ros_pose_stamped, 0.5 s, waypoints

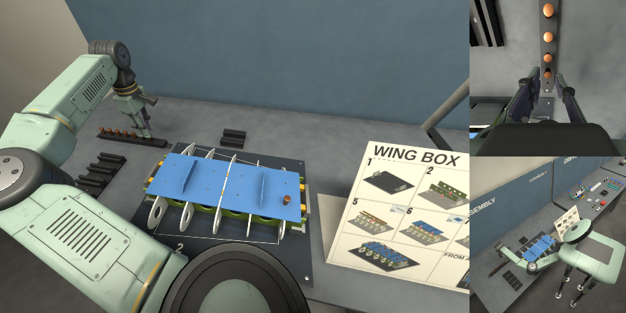R 734 319 64, 0 0 -100, 98 -20 0, 28. Base. Head 0 49. Camera 234 0 482, 66 0 -75, 0 -100 0
pose: {position: {x: 0.7344, y: 0.3189, z: 0.0635}, orientation: {x: 0.773, y: 0.634, z: -0.001, w: 0.000}}
gripper: {position: 0.0278}
base: {forward: 0.0000, left: 0.0000, turn_left: 0.000}
head: {pan: -0.002, tilt: 0.849}

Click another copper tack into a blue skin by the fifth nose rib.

pose: {position: {x: 0.7348, y: 0.3189, z: 0.0338}, orientation: {x: 0.773, y: 0.634, z: -0.001, w: 0.001}}
base: {forward: 0.0002, left: -0.0001, turn_left: 0.000}
